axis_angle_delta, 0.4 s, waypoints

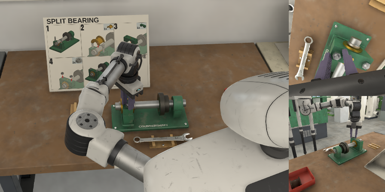R 794 12 998, 0 0 -100, 95 31 0, 26. Camera -80 343 1908, 67 -30 -68, -39 -92 3

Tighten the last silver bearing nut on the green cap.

position: 0.1 -0.1 0.0; rotation: -0.06 -0.11 -0.99 0.3; gripper: 0.0
